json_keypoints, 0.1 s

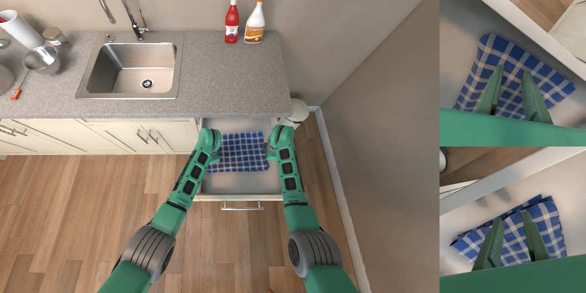R 519 -253 42, 0 -4 -100, -99 14 -1, 31. L 500 41 54, 0 1 -100, 94 34 1, 30. Base. Head 0 69. Camera 256 0 851, 36 0 -93, 0 -100 0
{"right": {"points": [519.4, -248.5, 161.6, 544.5, -256.4, 41.8, 494.3, -249.4, 41.6]}, "left": {"points": [499.7, 39.7, 173.7, 523.5, 49.0, 53.8, 476.7, 32.2, 53.5]}, "base": [0.0, 0.0, 0.000], "head": [-0.002, 1.201]}

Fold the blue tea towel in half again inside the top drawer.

{"right": {"points": [511.0, -249.4, 162.2, 532.6, -255.3, 42.5, 492.0, -246.2, 41.9]}, "left": {"points": [499.7, 39.8, 173.5, 523.5, 49.0, 53.7, 476.7, 32.2, 53.4]}, "base": [0.1, 0.0, 0.000]}
